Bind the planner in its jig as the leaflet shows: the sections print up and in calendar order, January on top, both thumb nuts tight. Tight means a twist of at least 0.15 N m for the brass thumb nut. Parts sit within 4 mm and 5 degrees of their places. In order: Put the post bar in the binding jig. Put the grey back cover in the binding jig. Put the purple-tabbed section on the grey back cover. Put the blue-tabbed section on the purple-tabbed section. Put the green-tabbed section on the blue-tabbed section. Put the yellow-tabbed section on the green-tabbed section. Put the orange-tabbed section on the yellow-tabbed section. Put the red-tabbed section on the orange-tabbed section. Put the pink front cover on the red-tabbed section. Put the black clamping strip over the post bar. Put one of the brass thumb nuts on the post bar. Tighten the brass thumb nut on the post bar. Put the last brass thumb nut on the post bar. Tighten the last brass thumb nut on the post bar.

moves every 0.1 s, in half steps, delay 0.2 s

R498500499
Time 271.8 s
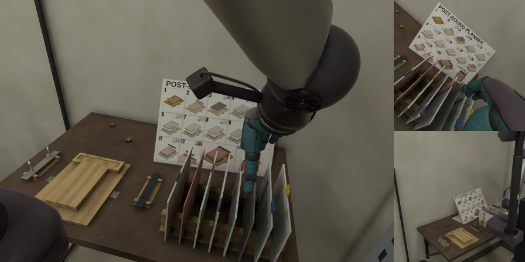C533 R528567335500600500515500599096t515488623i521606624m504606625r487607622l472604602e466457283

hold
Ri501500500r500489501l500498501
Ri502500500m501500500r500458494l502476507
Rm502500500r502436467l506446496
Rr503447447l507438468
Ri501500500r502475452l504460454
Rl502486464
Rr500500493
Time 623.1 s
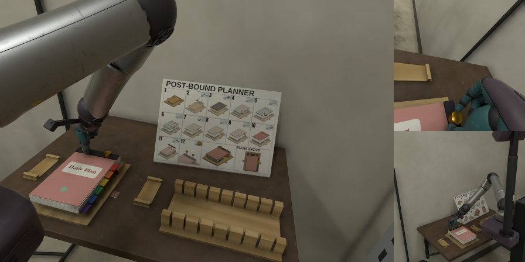C533 R417627418496600505440493580009t518529624i516562625m506544571r490540563l479539557e482512354

Rm500500497r500500497l500500498
Ri502489497m500500497r500500497l500500498
Rm500500497l500500498
hold
Rm500500497r500501498l500501498
hold
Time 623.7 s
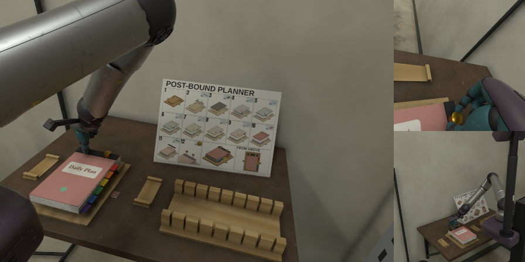C533 R417627418496600505440493580008t518530624i516562625m506544566r490540558l479539553e482512354

hold
Rt499521493i503481492m500501500r499502500l500501500
Rt501532486i506470485
Rt501535484i506467483m500501500r499502500l500501500
R503498499503502499500t500534484i507467483r500501499l500501499
R504498500503514499500t499532485m500500499
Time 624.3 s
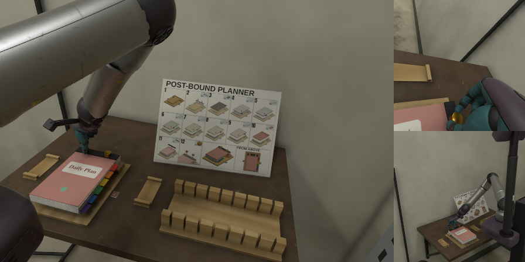C533 R417627418496600505440493580005t520533623i516561624m506545564r490542557l478541552e482512354

R504498500500528500500i507467482r500501499e517520492
R504498500500542500500
R504498500500548500500
R505498498501550498500
R507498499501548498500
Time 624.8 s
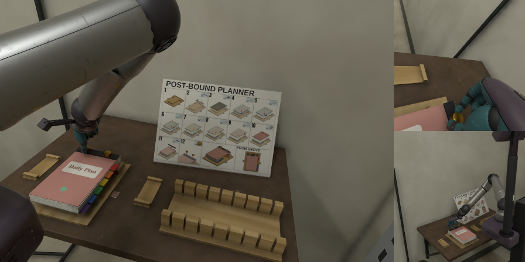C533 R417627418496600506455493589003t519534623i516560624m506545563r490543556l478542551e484516353

R515498500501538498500t499522489i505475487
hold
R516500499t494492505i498511503m500499511r500497510l501497509
Rt493494505
Ri498509502
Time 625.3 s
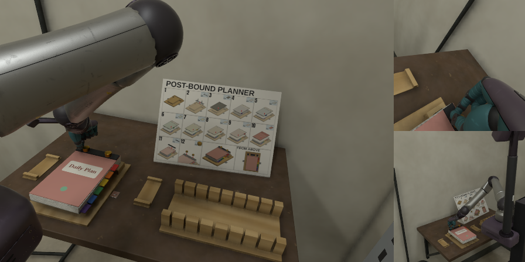C533 R415627418497600507475493596000t522546620i517554623m506544564r490542558l478541552e485520354

Rt492497503
R501498498500500500500t492501499i501493498
Rt494514493i504478492m500500498r500500497l500500498
Rt496526484i507467484m500500497l501500497
Rt497527484i506468483m500500497
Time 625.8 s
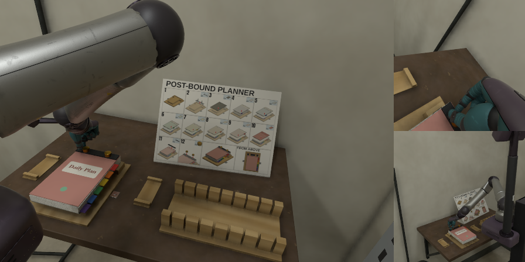C533 R416627418497600507475493597000t523549621i516559624m506543573r490540566l479539560e485520354

Rt498521487m500500497r500500497l501501497
Ri506472484m500500497
Rm500500497r500500497l500500498
R501498498500500500500m500500497r500500497l500500498
Rm500500497l500500498
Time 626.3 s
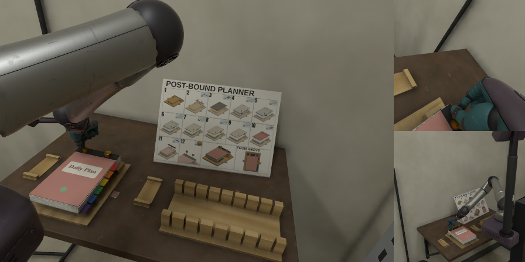C533 R416627419497600507475493597000t525555619i516556623m507544568r490540561l479540555e485520354

Ri506472485m500500497r500501497l500501498
Rm500500497l500501498
R501498498r500501498l500501498
Rm500501498r500501499
Rr500501499l500501499
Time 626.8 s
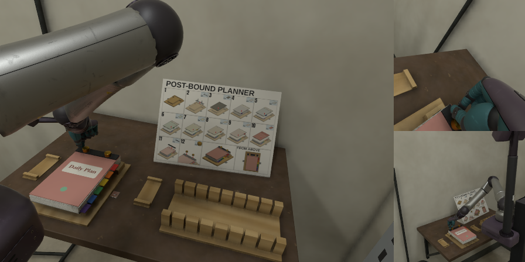C533 R415627419497600507475493597000t525555619i517555623m507544564r490541557l478541552e485520354

Rr500501499
Rr499501499
Rt497516490i505476487
Rt493499499i502490495m500500502r500500503l500499501
Rt490476505i499509501m500499507r500498508l501498506
Rt490471505i498518502m499499510r500499506l501498507
Rt491471505
Rt492476503m499500505r500500502l500499504
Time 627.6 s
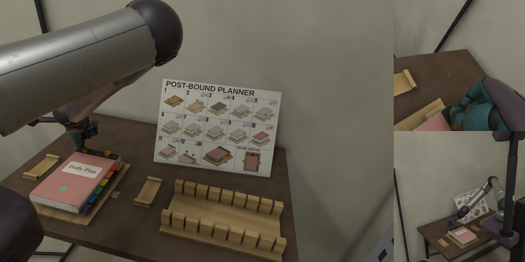C533 R415626419497600507475493597000t522542621i516561624m507544569r490541562l479540556e484520354

Rt495485501m500500502r500500502l500500502
Rt499496500
Rt500501500r500500502
Rt501503500
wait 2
R508500497501486498500t500503500i500499500
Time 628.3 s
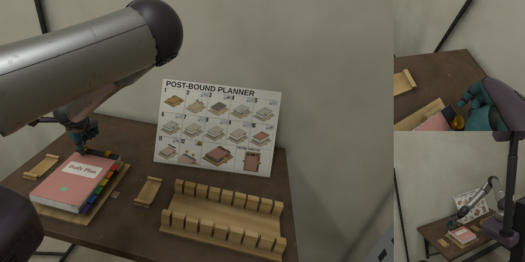C533 R415627419497600507475493597022t515520624i515572625m506544574r490541566l478539560e484520354

R515500496501472498500t501508499i501494500m500500499r500500499l501500499
R518500495501460498500t500504499i500498500m500499500r500499500l501500500
R511498494501454498500t501509498i501491498m500500498r500500498l500500498
R504496495500452500500t500498500i500501500m500500501r500500501l500500501
R501496498500454500500t500497501
R501496498500466500500l500500501
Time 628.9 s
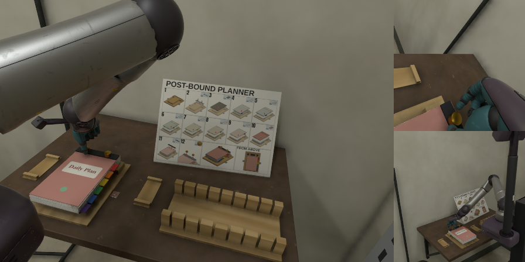C533 R418627418497600506456493590012t515528623i516566624m506543573r490540565l479539559e484515353

R501498498
hold
hold
hold
hold
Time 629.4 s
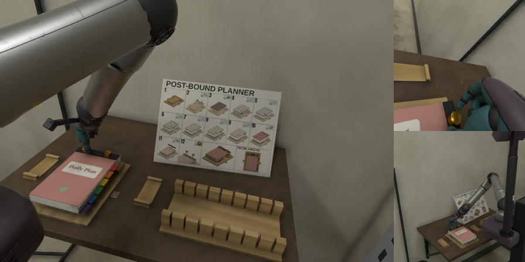C533 R418627418496600506440493580018t515524624i516570625m506543574r490540566l478539560e482512354

R501500498
R503502499500498500500t500506500i500497500
hold
Ri500496500
Rt500505500i500496500
hold
Rt500504500i500496500
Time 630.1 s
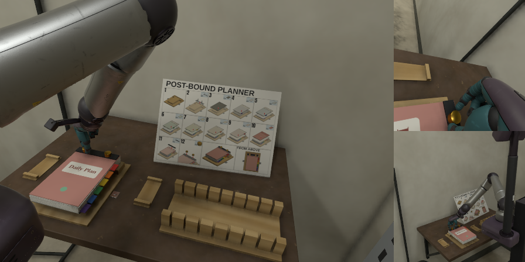C533 R418627418496600506440493580010t515529625i516566625m506543574r490540566l478539560e482512354

Rt500500499i500496500
R498502499t500505498i500497499
Rt501510497i501493498m500500498r500500498l501500498
Rt501515496i501489496m500500497r500500497
Rl501500497
Rm500500497r500500497
Rm500500497r500500497l501500497
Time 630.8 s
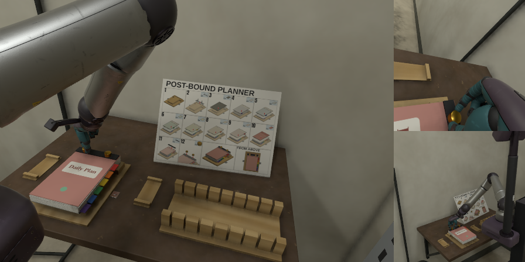C533 R418627418496600505440493580007t515531624i515563625m506544571r490540563l479539557e482512354

Rm500500497
Rm500500497r500500497l500500498
Rm500500497l500500498
hold
Rt502517495i503486496m500500497r500501498l500501498
Rt503528489i504476490m500501498
Rt504536483i506468484m500501498
Rm500501498r500501499l500501499
